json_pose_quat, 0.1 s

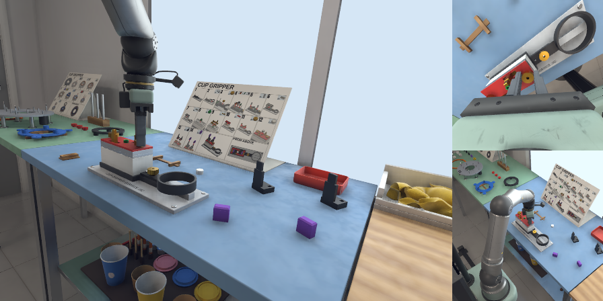R 465 220 107, 0 0 -100, -50 -87 0, 25. Base. Camera 114 -286 246, 79 56 -25, 59 -80 8
{"arm": {"position": [0.465, 0.220, 0.107], "rotation": [0.000, 0.966, -0.259, 0.002], "gripper": 0.025}, "base": [0.000, 0.000, 0.000]}

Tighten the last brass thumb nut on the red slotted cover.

{"arm": {"position": [0.462, 0.222, 0.107], "rotation": [0.000, 0.888, -0.460, 0.001], "gripper": 0.000}}
